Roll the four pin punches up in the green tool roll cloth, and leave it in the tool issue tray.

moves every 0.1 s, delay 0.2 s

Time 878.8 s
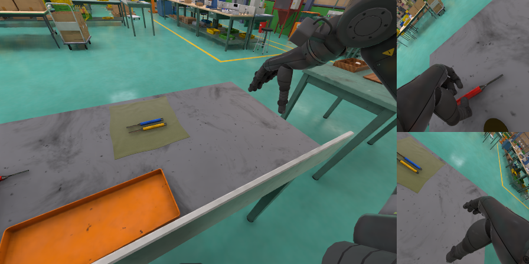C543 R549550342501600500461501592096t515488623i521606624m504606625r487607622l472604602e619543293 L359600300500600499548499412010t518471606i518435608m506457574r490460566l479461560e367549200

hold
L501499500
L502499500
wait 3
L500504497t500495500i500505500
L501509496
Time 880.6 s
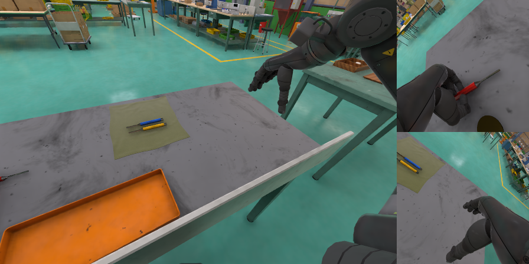C543 R549550342501600500461501592096t515488623i521606624m504606625r487607622l472604602e619543293 L359605299500600499548499413001t518465605i519443607m506457571r490460563l479461557e367551199

L500487500i502513493m500500497r500500497l500500498
L500477500t502488494m500500497r500500497l500500498
L500470500
L500471500i497512492m500500497r500499498l500499498
L500480500
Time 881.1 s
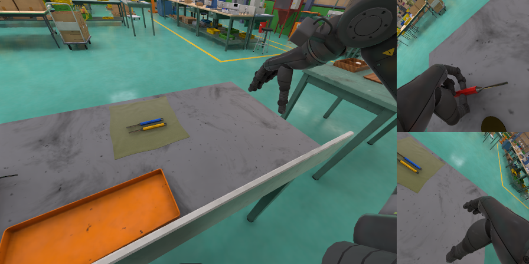C543 R549550342501600500461501592096t515488623i521606624m504606625r487607622l472604602e619543293 L359598299500600499548499413000t516465606i525444608m506457566r491460559l479460553e367549199

L500491499
Lm500499499r499499499l500499499
hold
hold
L512498505t504488493m500499499r500498499l500499500
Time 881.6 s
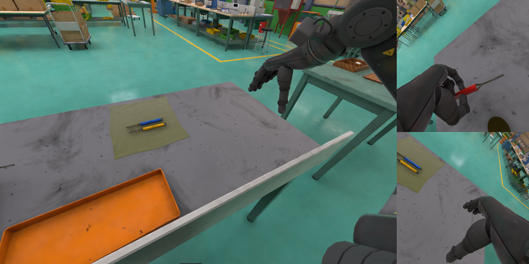C543 R549550342501600500461501592096t515488623i521606624m504606625r487607622l472604602e619543293 L359594299500600499548499413000t517465606i521443608m506456563r490459557l478459551e368548199

L524498512501500501500
L539499521502501501500
L546500526502501501500e501495528
L550499528502501501500e503493535
L549498529502501502500e505493538
